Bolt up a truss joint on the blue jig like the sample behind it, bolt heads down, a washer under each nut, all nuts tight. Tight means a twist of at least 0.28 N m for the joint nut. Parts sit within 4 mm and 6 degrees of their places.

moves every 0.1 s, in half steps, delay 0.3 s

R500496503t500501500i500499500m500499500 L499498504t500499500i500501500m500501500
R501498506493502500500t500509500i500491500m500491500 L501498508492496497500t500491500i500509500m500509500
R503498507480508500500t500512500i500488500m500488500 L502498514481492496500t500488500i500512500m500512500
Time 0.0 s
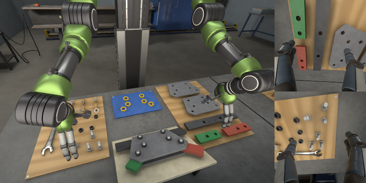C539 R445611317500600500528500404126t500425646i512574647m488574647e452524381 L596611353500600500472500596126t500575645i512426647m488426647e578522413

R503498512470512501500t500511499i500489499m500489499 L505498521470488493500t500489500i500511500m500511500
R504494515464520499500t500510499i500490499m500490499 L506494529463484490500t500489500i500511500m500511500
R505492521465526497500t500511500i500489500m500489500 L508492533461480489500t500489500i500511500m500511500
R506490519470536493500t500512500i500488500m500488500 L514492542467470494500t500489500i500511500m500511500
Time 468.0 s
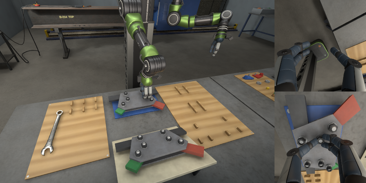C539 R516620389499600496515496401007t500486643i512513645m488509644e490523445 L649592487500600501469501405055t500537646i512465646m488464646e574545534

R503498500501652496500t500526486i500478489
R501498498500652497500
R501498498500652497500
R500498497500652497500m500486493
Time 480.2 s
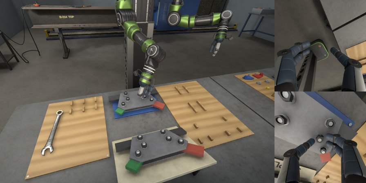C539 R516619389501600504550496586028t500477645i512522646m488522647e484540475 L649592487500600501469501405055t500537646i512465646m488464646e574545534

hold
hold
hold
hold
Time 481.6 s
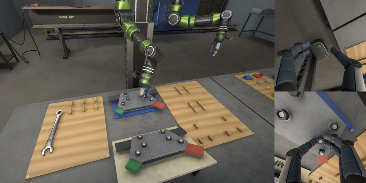C539 R516620389502600503553497585015t500483645i512516646m488515647e483540475 L649592487500600501469501405055t500537646i512465646m488464646e574545534

R498496503500644503500t500531481i500475488
R498494506502646501500m500480490
R500494507502646501500t500529483i500475487m500483491
R503494507502644501500t500525486i500474487m500494497
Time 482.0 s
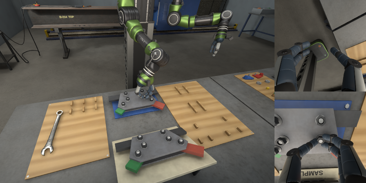C539 R516621388504600500596496528007t500487643i512514645m488508644e489535465 L649592486500600501469501405055t500537646i512465646m488464646e574545534

R504494505502644501500t500523488i500476488m500498499
R505494504503644500500t500521489i500477489m500499500
R505494504503646500500t500520490i500478490m500500501
R504494501503646500500i500479490
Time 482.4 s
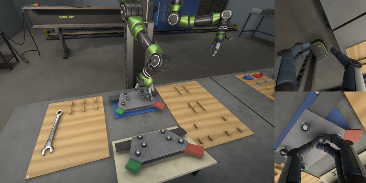C539 R515621389503600497582496443000t500488642i512515646m488495638e494525450 L648592487500600501469501405055t500537646i512465646m488464646e574545534

R504494501501646498500t500519491i500480491m500501500
R506494499501646498500t500518492
R504494498500646497500t500517493i500482492m500503501
R505494496500646497500t500516493
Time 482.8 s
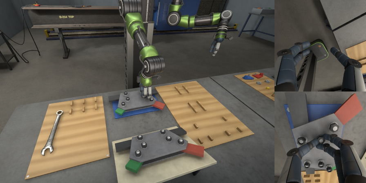C539 R515621389500600496526497404000t500487643i512515646m488495639e492521444 L648592487500600501469501405055t500537646i512465646m488464646e574545534

R504494495498646496500
R504494495498646496500t500514494i500484493m500503502
R502494494498646496500m500504502
R500496493498648496500t500513495i500485494
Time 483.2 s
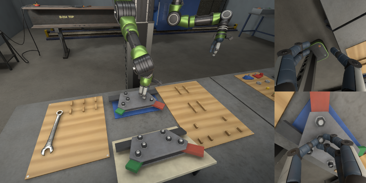C539 R516621390496600498450496413001t500487643i512515646m488496638e486527449 L649592487500600501469501405055t500537646i512465646m488464646e574545534

R497496493496648495500
R497496493495648496500t500512495m500505503
R495496494495646496500i500486494
R495496494496642499500t500511495
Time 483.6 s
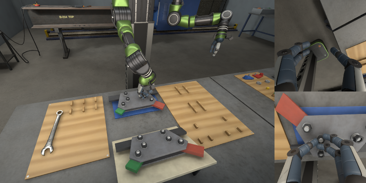C539 R516621390495600501403496475001t500487644i512515646m488496638e480536462 L649592487500600501469501405055t500537646i512465646m488464646e574545534

R494496495494636498500t500511496i500487495m500506503
R494496495494602498500
R495496496494562498500
Rt500513495i500486494m500504503
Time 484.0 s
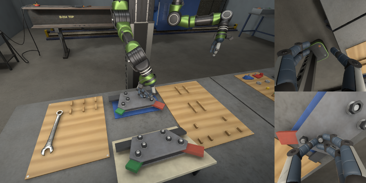C539 R517621389496600504419495558002t500486644i512514646m488496638e477541476 L649593487500600501469501405055t500537646i512465646m488464646e574545534

R492496497496510499500
Rt500511496i500487495
Rt500510496m500505503
Rt500508497i500489496m500504502
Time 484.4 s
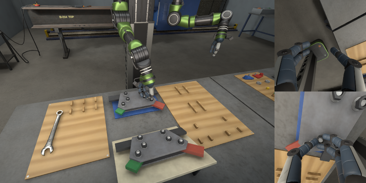C539 R517620389499600504437496578002t500486644i512515646m488496639e477542479 L649593487500600501469501405055t500537646i512465646m488464646e574545534

R491492499t500503499i500495498m500502501
R491488499499494502500t500499500i500501500m500501500
R491488499499464502500t500498500i500502500m500502501
R493492500499426502500t500498500i500503500m500504501
R494496501498392499500t500497500i500504500m500505501
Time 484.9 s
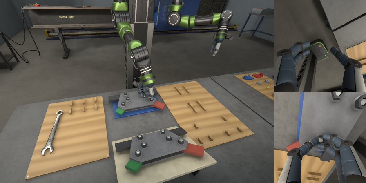C539 R517620389499600503437497578003t500486645i512515646m488496639e477542480 L649593487500600501469501405055t500537646i512465646m488464646e574545534

R497498500498372499500t500494500i500505500m500517504
R501498498500362497500t500494500m500524506
R501496498500358497500t500494500m500526507
R500498500500356497500t500499500m500525507
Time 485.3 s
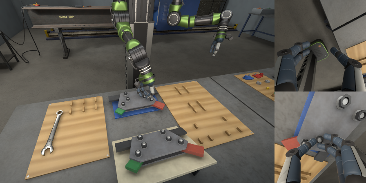C539 R515619389496600503417496556010t500481645i512518646m488499639e476542477 L649592487500600501469501405055t500537646i512465646m488464646e574545534

R500496500501356496500t500501500i500501500m500509503
R502496501502358497500t500502500m500498500
R502496501503358500500m500494500
R500496503503358500500
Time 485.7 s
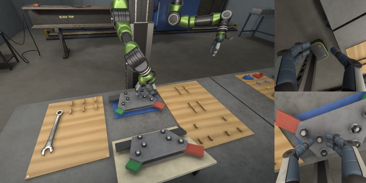C539 R516619389496600498404496473032t500475645i512521646m488527647e479536463 L649592486500600501469501405055t500537646i512465646m488464646e574545534

R499494504503356500500
R499494504503356500500
R498496503502356501500
R498496503502358501500
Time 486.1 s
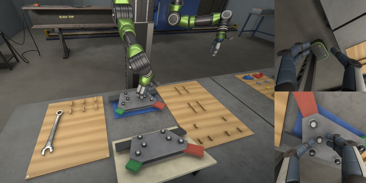C539 R516619389498600496450496413029t500476645i512522646m488523647e485528450 L649592487500600501469501405055t500537646i512465646m488464646e574545534

R496496505502358501500
R496496505500356503500
R498496503500356503500
R499496502500356503500
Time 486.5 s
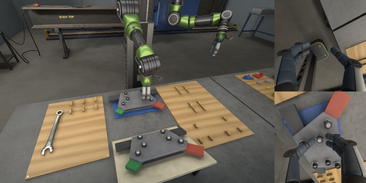C539 R516619389502600497526496404028t500476645i512522646m488522647e492522445 L649592487500600501469501405055t500537646i512465646m488464646e574545534

R498498503500356503500
R499498502499356502500
R496498502499356502500
R496498502499358502500
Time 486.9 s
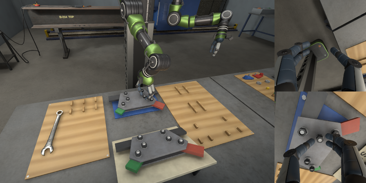C539 R516619389503600498581496442028t500476645i512522646m488522647e494525450 L649592487500600501469501405055t500537646i512465646m488464646e574545534

R496498502499358502500
R496498502497356500500
R496498502497356500500
R497500500497376500500
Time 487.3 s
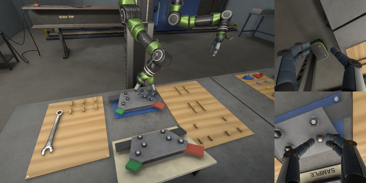C539 R516619389504600501599496516028t500476645i512522646m488522647e491533462 L649592487500600501469501405055t500537646i512465646m488464646e574545534

R497502500496406499500
R498504499496440499500
hold
R500500500498486499500
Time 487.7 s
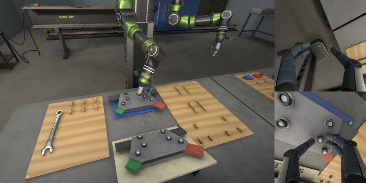C539 R516619389501600504554496584028t500476645i512522646m488522647e483540475 L649592487500600501469501405055t500537646i512465646m488464646e574545534

R499500502
hold
hold
hold
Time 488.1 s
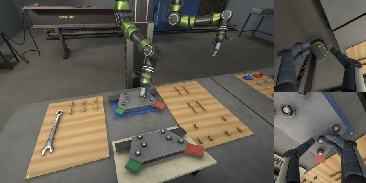C539 R516620388501600503537497593028t500476645i512522646m488522647e482541477 L649592487500600501469501405055t500537646i512465646m488464646e574545534

hold
R499498502500484500500t500504500i500495500m500494500
R499498502500472500500
R499500502500478500500t500504500m500494500
R499500502500500500500t500504500i500495500m500495500
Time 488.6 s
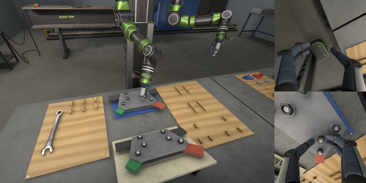C539 R516620388501600503536497593028t500477645i512522646m488522647e482541477 L649592487500600501469501405055t500537646i512465646m488464646e574545534

R500500503500548500500t500504500
R500500503501594498500t500500501i500499500m500499499
R500500503500626500500t500508497i500494498m500493497
R498500503499642502500t500519492i500487495m500486494
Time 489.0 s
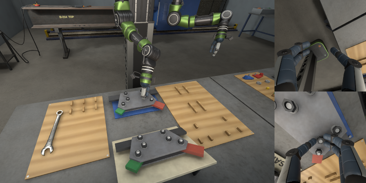C539 R516620389501600503529497596016t500482645i512516647m488515647e481541478 L649592487500600501469501405055t500537646i512465646m488464646e574545534

R499498502499646502500t500526487i500482492m500481492
R498496503499648502500i500486493
R498496503500650503500t500522489i500486493
R499494504500650503500t500521490i500487494m500486494
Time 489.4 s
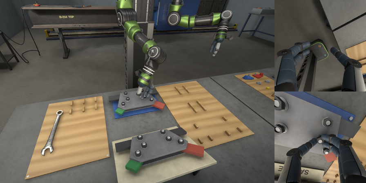C539 R516620389504600502587496550008t500485644i512511645m488510645e488537468 L649592486500600501469501405055t500537646i512465646m488464646e574545534

R500494503503650502500t500520491i500487495
R500494503502650501500
R500494503503650500500t500519491i500488495m500487495
R500494503503650500500
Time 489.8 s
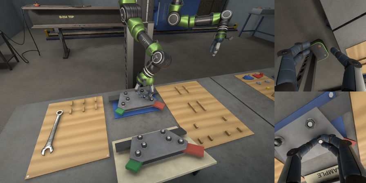C539 R516620389504600498598496481007t500485644i512510645m488509645e492531458 L649592487500600501469501405055t500537646i512465646m488464646e574545534

R502494501503650500500t500518492i500489495m500488495
R502494501503650500500
R502496501501650498500t500517493i500490496m500489495
R502496501500652497500t500516493
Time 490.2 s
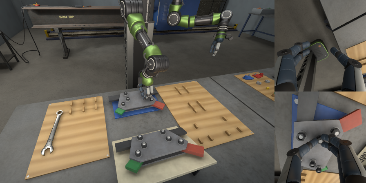C539 R516620389501600496544496410007t500485644i512510645m488509645e493522445 L649592487500600501469501405055t500537646i512465646m488464646e574545534

R502496501501652496500i500491496
R502496501501652496500
R500496500501650496500t500515494m500490496
R501496498500650497500
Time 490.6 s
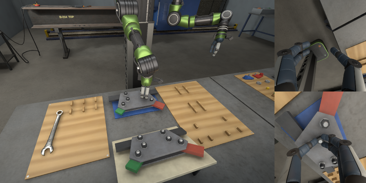C539 R516620389497600496474496403008t500485644i512510645m488509645e488524446 L649592487500600501469501405055t500537646i512465646m488464646e574545534

R501496498500650497500
R502496501498650496500
R500496500497650498500t500514494i500492497
R500496500497650498500
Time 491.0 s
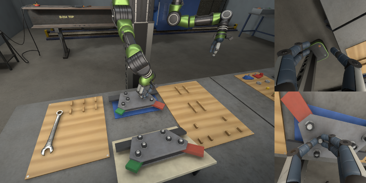C539 R516620389495600499412496453008t500485644i512510645m488509645e481533458 L649592487500600501469501405055t500537646i512465646m488464646e574545534

R499496502497644498500m500491496
R499496502497636498500t500513495
R500496500495604496500
R500496500495564496500i500493497
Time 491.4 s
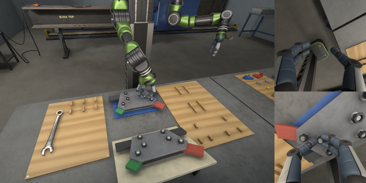C539 R516620389495600502406495532008t500485644i512511645m488509645e477540471 L649592487500600501469501405055t500537646i512465646m488464646e574545534

R499496502497530498500t500512496m500492497
hold
Rt500510496i500493497
Rt500509497i500494498m500493497
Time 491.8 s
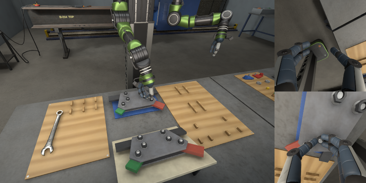C539 R516620389499600503436497577008t500485645i512511645m488510645e477542480 L649592487500600501469501405055t500537646i512465646m488464646e574545534

Rt500507497i500496498m500494497
R499494502t500503499i500498499m500497499
R498490503500496500500t500500499i500500499m500499500
R498488503500472500500t500499500i500501500m500501500
R498490503500436500500t500498500i500502500m500503500
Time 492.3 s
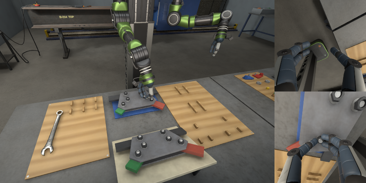C539 R516620389499600502438497578008t500485645i512511646m488510646e477542480 L649592486500600501469501405055t500537646i512465646m488464646e574545534

R499494502500404500500t500496500i500503500m500504500
R499498502500386500500t500493500i500507500m500509500
R500498500501378498500t500492500i500507500m500508500
R500498500500374497500t500496501i500506501
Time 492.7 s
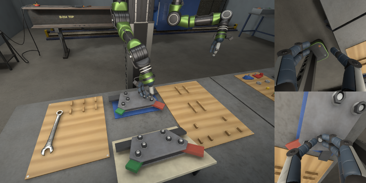C539 R516619389497600502424497565013t500482645i512514646m488512646e476542478 L649592487500600501469501405055t500537646i512465646m488464646e574545534

R500496500500374497500t500500501m500504501
R502496501500374497500
R502498501501390498500t500501500
R500502503501414498500
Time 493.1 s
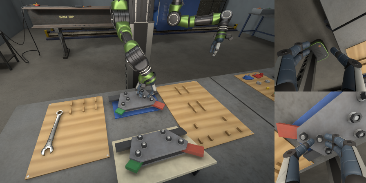C539 R516619389496600501401496513027t500475645i512520646m488520646e477540471 L649592486500600501469501405055t500537646i512465646m488464646e574545534

R500504503501444498500
R499502502501468498500
hold
hold
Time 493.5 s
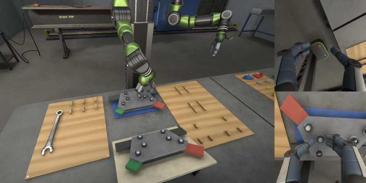C539 R516619389497600498412496453028t500477646i512522647m488522647e480535461 L649592487500600501469501405055t500537646i512465646m488464646e574545534

hold
hold
R499500502500498500500t500501500i500499500m500498500
R499500502502486501500t500506500i500495500m500494500
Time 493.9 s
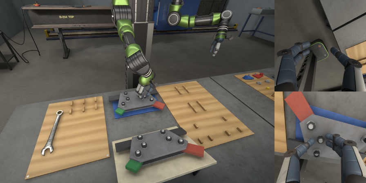C539 R516620389498600498419497441028t500477646i512522647m488522647e481533458 L649592487500600501469501405055t500537646i512465646m488464646e574545534

R499500502502474501500
R500500500499480502500t500506500i500495500m500494500
R500502500499500502500t500505500i500495500m500495500
R499502502500546500500t500505498i500497499m500496499
R497500500500592500500t500516493i500490496m500489495
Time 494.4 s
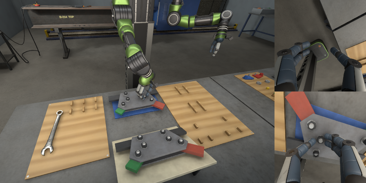C539 R516620389498600499423497437020t500481646i512518647m488518647e481532456 L649592487500600501469501405055t500537646i512465646m488464646e574545534

R497500500500624500500t500518491i500488495m500487494
R497498500498640499500t500520490i500488495m500485493
R497496500498646499500t500523488i500486494m500481491
R496496502498648499500t500524487i500486493m500478489
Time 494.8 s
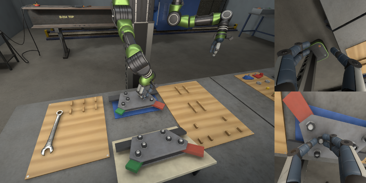C539 R516620389496600499414496450012t500484645i512513646m488514646e481534459 L649592487500600501469501405055t500537646i512465646m488464646e574545534

R498496503497642498500t500526486i500484493m500476489
R499496504497636498500i500486493
R500494503495604496500m500476488
R502494504495564496500i500487494
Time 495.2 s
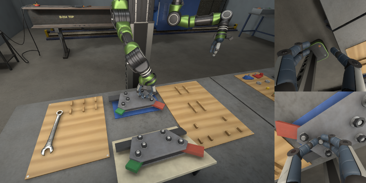C539 R516621388495600503406495533008t500486644i512509644m488514646e477541474 L649592486500600501469501405055t500537646i512465646m488464646e574545534

R502496504497530498500
hold
Rt500524487i500489494
hold
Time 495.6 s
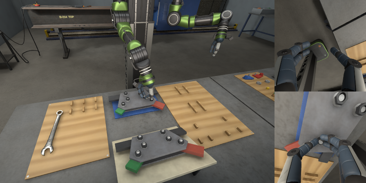C539 R516620388498600503434496575007t500486644i512508644m488514646e477542479 L649592486500600501469501405055t500537646i512465646m488464646e574545534

hold
R502492504500498500500t500521490i500490496m500478490
R504488505500490500500t500510496i500495498m500490496
R504488505500458500500t500499500i500501500m500501500
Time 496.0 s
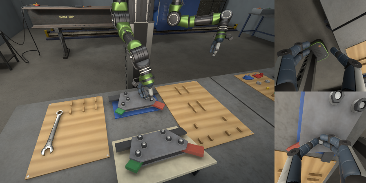C539 R516620388498600503438497578007t500487644i512508644m488515646e477542479 L648592486500600501469501405055t500537646i512465646m488464646e574545534

R504490505500422500500t500498500i500501500m500502500
R502494504500390500500t500497500i500502500m500503500
R502500501501374498500t500496500i500503500m500504500
R503500500501368498500t500494500i500509500m500506500
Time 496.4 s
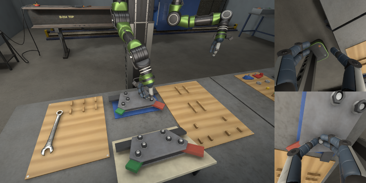C539 R516620388498600503433497574009t500486644i512510645m488515647e477542479 L648592486500600501469501405055t500537646i512465646m488464646e574545534

R501498498501366496500t500493501i500511501
R500496500501364496500t500496501i500511502
R499496502501364496500i500505501
R500494503501364498500i500501501
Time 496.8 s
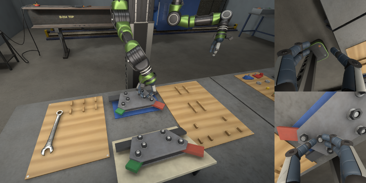C539 R516619389495600501401495512021t500480644i512516645m488520646e478539469 L649592487500600501469501405055t500537646i512465646m488464646e574545534

R499496504501368498500
R499500504503390500500
R499504504503418500500
R500504503502450501500
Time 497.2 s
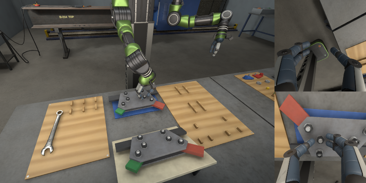C539 R516619389497600498419496442028t500477645i512523646m488522647e482533457 L649592487500600501469501405055t500537646i512465646m488464646e574545534

hold
hold
hold
hold
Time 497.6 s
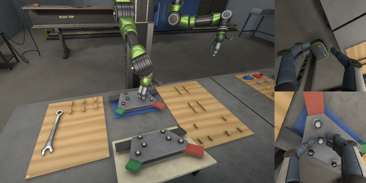C539 R517620389498600497450497414028t500477645i512522647m488522647e484528451 L649592487500600501469501405055t500537646i512465646m488464646e574545534

hold
R496500502501508498500t500502500i500497500m500497500
R493502503500516497500t500511500i500489500m500489500
R493502503500520497500t500510497i500492498m500492498
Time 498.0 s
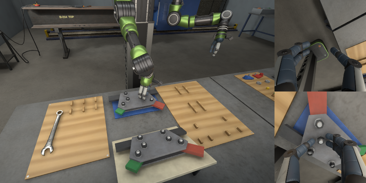C539 R517620389498600497454497411028t500477645i512522647m488522647e485528450 L649592487500600501469501405055t500537646i512465646m488464646e574545534

R494500501498522499500t500501500i500498500m500498500
R497500500500538500500t500502499i500498499m500498499
R497500500500560500500t500520491i500484494m500484494
R499500502500576500500t500534480i500473487m500472487
